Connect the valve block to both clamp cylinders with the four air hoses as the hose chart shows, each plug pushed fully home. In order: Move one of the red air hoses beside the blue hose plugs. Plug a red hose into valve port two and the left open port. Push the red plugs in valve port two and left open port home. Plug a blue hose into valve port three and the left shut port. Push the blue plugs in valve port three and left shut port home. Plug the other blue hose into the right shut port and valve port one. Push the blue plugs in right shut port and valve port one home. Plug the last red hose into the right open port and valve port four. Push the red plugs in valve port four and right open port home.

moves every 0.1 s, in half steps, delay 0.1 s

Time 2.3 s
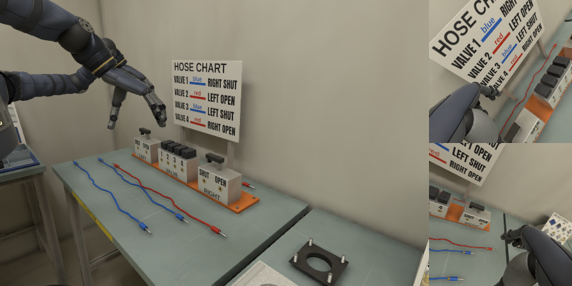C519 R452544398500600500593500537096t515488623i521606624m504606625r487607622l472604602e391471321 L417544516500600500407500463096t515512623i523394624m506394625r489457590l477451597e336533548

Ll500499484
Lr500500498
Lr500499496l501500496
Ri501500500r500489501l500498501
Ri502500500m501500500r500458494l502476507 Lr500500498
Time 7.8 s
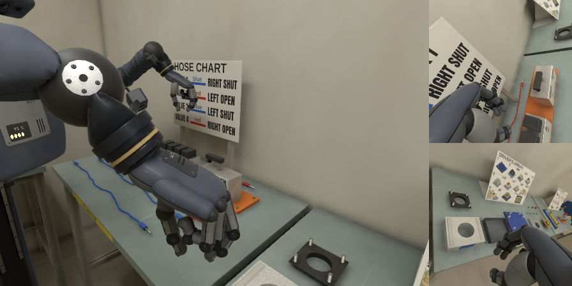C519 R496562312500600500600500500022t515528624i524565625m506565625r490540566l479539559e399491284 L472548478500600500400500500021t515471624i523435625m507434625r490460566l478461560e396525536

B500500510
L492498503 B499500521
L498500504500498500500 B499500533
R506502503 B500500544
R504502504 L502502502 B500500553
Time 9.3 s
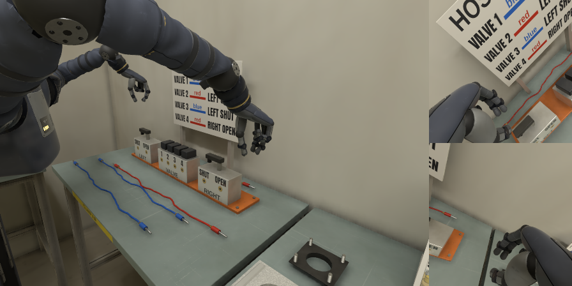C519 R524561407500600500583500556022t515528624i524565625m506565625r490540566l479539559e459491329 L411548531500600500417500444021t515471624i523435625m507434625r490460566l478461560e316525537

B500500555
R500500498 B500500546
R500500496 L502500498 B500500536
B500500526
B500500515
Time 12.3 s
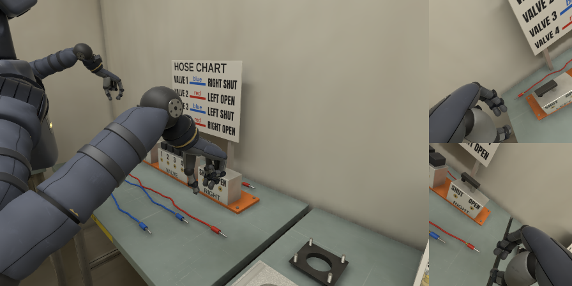C519 R493574373501600501571498571022t515528624i524565625m506565625r490540566l479539559e434564299 L381548540500600500432500427021t515471624i523435625m507434625r490460566l478461560e288525525

R497502490498502502500
hold
hold
hold
Re503512508
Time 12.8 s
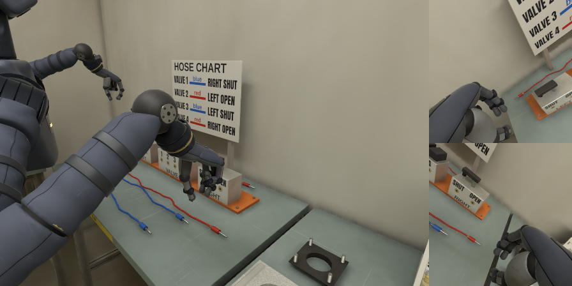C519 R492575369500600500571500570022t515528624i524565625m506565625r490540566l479539559e431566299 L382548540500600500432500427021t515471624i523435625m507434625r490460566l478461560e288525525

Re506528521
Re508538527
Re509540531
Re511540533
R505500510e516522525 L504502502
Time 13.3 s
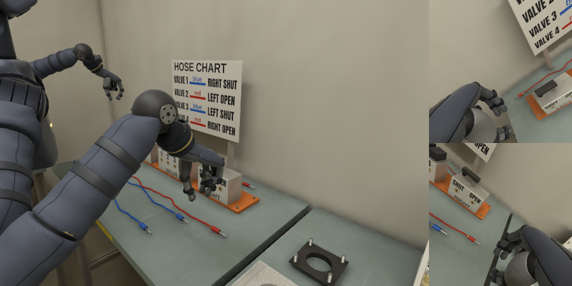C519 R492575369500600500571500570022t515528624i524565625m506565625r490540566l479539559e433574304 L382548540500600500432500427021t515471624i523435625m507434625r490460566l478461560e288525525

R512500527e525498512 L509508509
R518498548500498500500 L517516517
R526498569 L522522524
R533498583 L526528526
R536498593500498500500e576444523 L529532531
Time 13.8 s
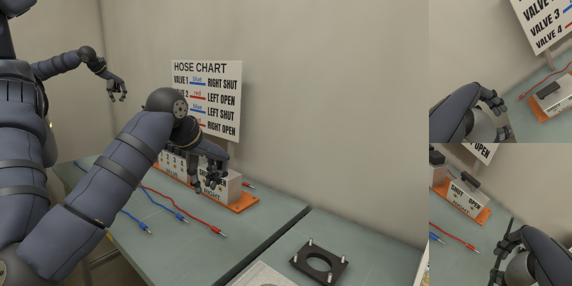C519 R496575379500600500571500571022t515528624i524565625m506565625r490540566l479539559e442572308 L385551543500600500431500427021t515471624i523435625m507434625r490460566l478461560e290526527

R536498595e577462543 L531530531
R536498593e569494566 L531530531
R538498594 L529530531
R538498598 L529530531
R536500599502498498500 L531534531
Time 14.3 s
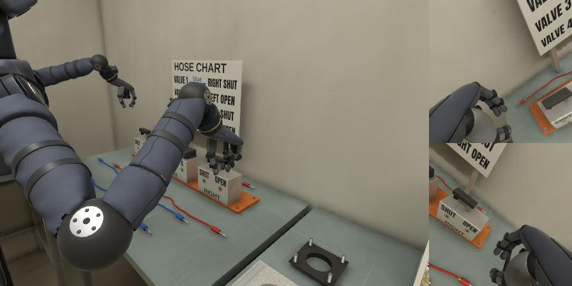C519 R506575404499600499570501571022t515528624i524565625m506565625r490540566l479539559e462565322 L393559551500600499431500427021t515471624i523435625m507434625r490460566l478461560e297530531

R536504599 L531538531
R538510598502498498500 L529540533
R538516594 L529544533
R535520587 L527546530
R532524577 L526546528
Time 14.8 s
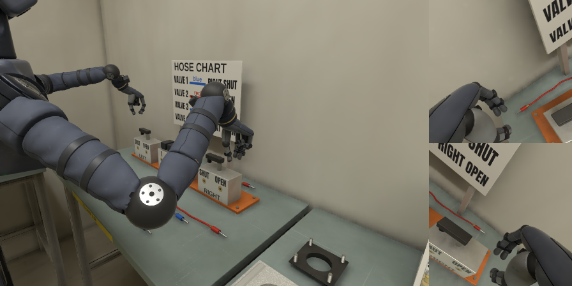C519 R516577430500600500569501572022t515528624i524565625m506565625r490540566l479539559e472568349 L402570560500600499432499427021t515471624i523435625m507434625r490460566l478461560e305535535

R530530569502498500500 L524548526
R529534565 L522548526
R527540561 L520552524
R527546557500500498500 L520556526
R528552553 L518560526
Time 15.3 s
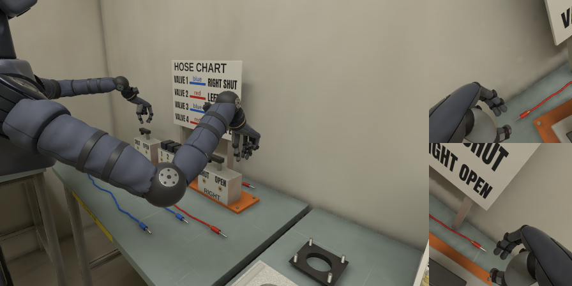C519 R525585449499600500568501573022t515528624i524565625m506565625r490540566l479539559e474569367 L408584568500600499432500427021t515471624i523435625m507434625r490460566l478461560e311540537

R526558548 L518562524
R522564542 L516564521
R521566536 L514566521e522520502
R520560528 L512560519e520516502
R514550521 L509546515
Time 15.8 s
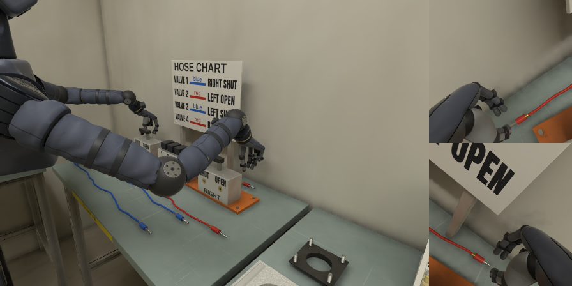C519 R532601461500600500568501573022t515528624i524565625m506565625r490540566l479539559e472571379 L413601574500600499431499427021t515471624i523435625m507434625r490460566l478461560e318547538

R509532515 L505530508
R503514506 L502512504
hold
hold
hold
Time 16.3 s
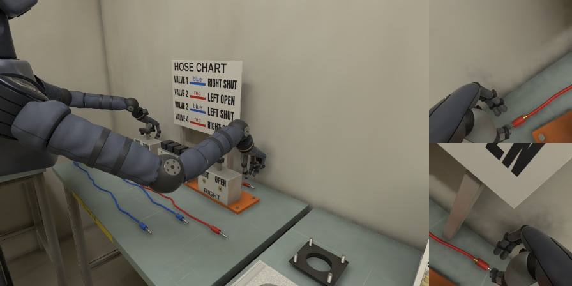C519 R534608465500600500568500573022t515528624i524565625m506565625r490540566l479539559e471571383 L414609577500600500431500427021t515471624i523435625m507434625r490460566l478461560e320549538

hold
R494520505 L506518495
R487538511 L511536489502500500500
R487544511 L511542489
R491538507 L506538495
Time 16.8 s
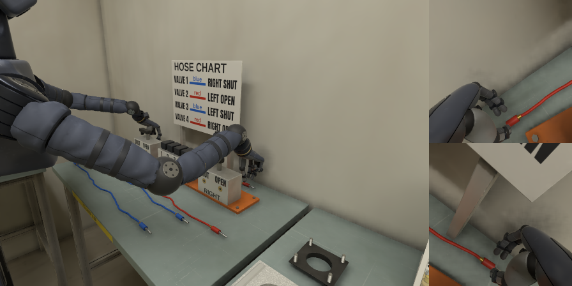C519 R533614466500600500568500573022t515528624i524565625m506565625r490540566l479539559e470573384 L416614575500600501431500427021t515471624i523435625m507434625r490460566l478461560e321551537

R496532502 L502534498
R498526500 L500526500
R500516500 L500514498
hold
R500508500
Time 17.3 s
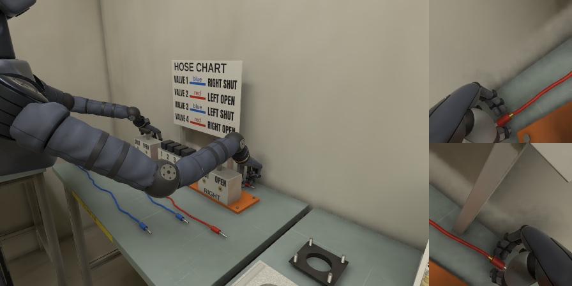C519 R532619467500600500568500573022t515528624i524565625m506565625r490540566l479539559e468575385 L416620575500600501431501427021t515470624i523435625m507434625r490460566l478461560e323554537

Lt500502500
Rt501500501m501500500
R500506500 L500504500
R500504500t501504500i500497500m500496500 L500502500t500498500i500503500m500504500
Rt501506500i500496500m500495500 Li500504500
Rm500495500 Lt500497500m500504500
Rt500505500i500496500m500495500 Lt501497500i500504500m500505500
Rt500506500i500496501m500495500 Lt500497500i500504500
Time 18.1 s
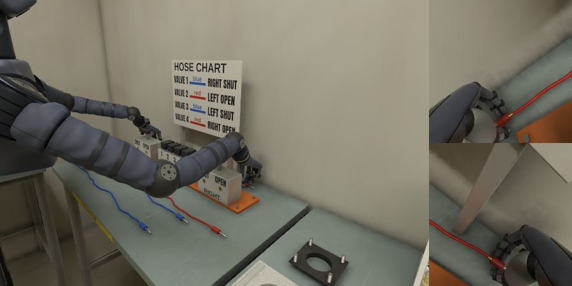C519 R532619467500600500568500573014t515532625i524561625m507561625r490540566l479539559e468575385 L416620575500600501431501427016t515469624i523438625m507438625r490460566l478461560e323554537

Rt500504500m500499500 Lt500497500i500504500m500505500
Rt500503499i500499500m500498499 Lt500499500i500504500m499505500
Rt501511496i499496498m499495497r500500499l500500499 Lt501497499i500501499m499502499
Rt502519493i498492496m499491496r500500497l501500497 Lt501488496i499504498m499504497r500499498l500500498
Rt502524491i498490496m499489495 Lt502480493i499507497m500507496r500500497l501500497
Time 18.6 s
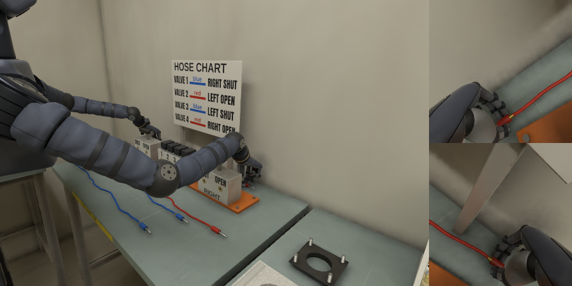C519 R532619467500600500568500573010t515533625i524559626m507558625r490540566l478539559e468575385 L416619575500600501431501427011t515469624i524442625m506443626r490460566l478461560e323554537

Ri498490496r500500497l501501497 Lt502479493i498509497m500508496r500500497
Rr500500497l501500497 Lm499509496r500500497l501499497
Rl500500498 Lt502482494i498510497r500500497
Rr500500497l500500498 Lr500500497l501500498
Li499510496r500500497l500500498
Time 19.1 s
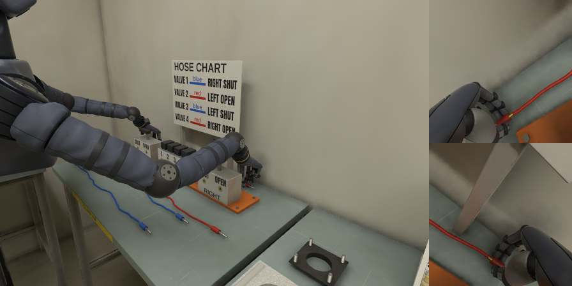C519 R532619467500600500568500573008t515535624i523558625m506558625r490540561l479539555e468575385 L416620575500600501431501427008t515466624i523442625m506443625r490460562l479460555e323554537

R500502498r500501497l500501498 L502500502
R499488492 L502486498r500499497l500500498
R497468484 L505466490
R494442475t502522492m499489495r500501498l500501499 L507442485r500499498l500499498
R491428469 L508428481
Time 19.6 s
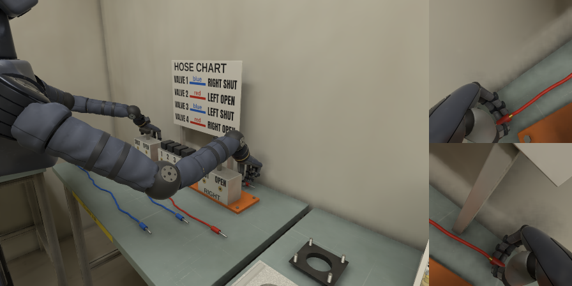C519 R531617465500600500568500573008t515535624i523558625m506558625r490541558l479540552e468575383 L417616574500600501431500427008t515466624i524443625m505443625r490459558l479460553e323553537

R491422467 L506420476
R495420467r499501499l500501499 L506420472500502500500t502481493r500499499l500499499
R499412466500502500500 L507414470
R499404462 L505406466e497470506
R499400460 L503400462500502500500r499498499e501468506
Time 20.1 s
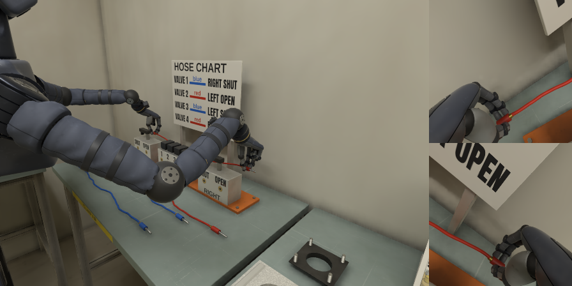C519 R530595456501600500569499572008t515535624i523558625m506558625r490542556l478542551e472571374 L419595567500600501431501428008t515466624i524443625m505443625r490458556l478458551e321547538

R498400458500502502500 L498400458498502502500e503470506
R480412454495502508500e522460478 L478412454493502507500
R458428450489502513500 L458428452489502511500
R434454450483502517500 L434454452483502517500
R416478455478500520500 L414480452478502522500
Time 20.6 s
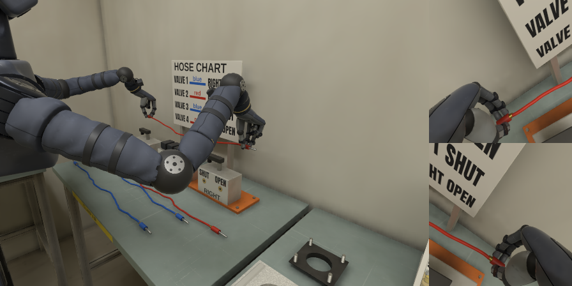C519 R525571444496600497570505571008t515535624i523558625m506558625r490542556l478542551e478562368 L415570555496600497430496429008t515466624i524443625m505443625r490457556l478458551e320539539

R405498458476500524500e506482474 L405500456476502524500
R405510460476500526500e510468459 L405510460474500524500
R407520456478500524500e508464449 L407520458476500522500
R410530454480500520500e505468446 L410530454480500520500
R416544453485500515500e498476436 L416546453485500515500
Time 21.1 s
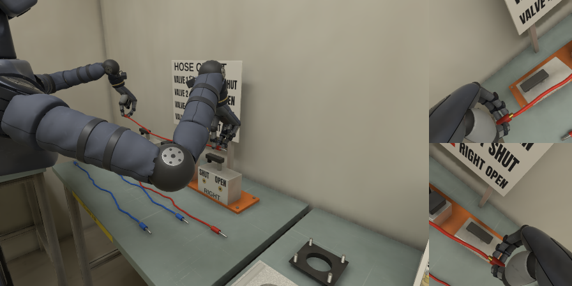C519 R500570431477595477567533567008t515535624i523558625m506558625r490542556l478542551e479556358 L389570542477595477433467433008t515466624i524443625m505443625r490457556l478458551e305533535

R424560451489500513500e492476427 L424558453489500511500t501482493
R434572450e482494426 L434570452
R444580451 L444578451
R448586451502500500500 L450582452
R452586454 L454584452500500498500
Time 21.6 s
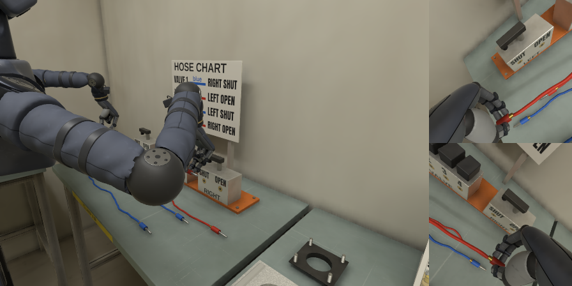C519 R480586418469590469564543564008t515535624i523558625m506558625r490542556l478542551e476553339 L369586529469590470436457436008t514466623i524443625m505443625r490457556l478458551e288525525

R455580458502500498500 L458578456502500496500
R461572463504500498500 L461570463505500494500
R469558469504500496500 L469556469505500494500
R478544476505500494500 L476544476505500494500
R482540480507500493500t501521492i498489496r500501500 L481540482506500495500
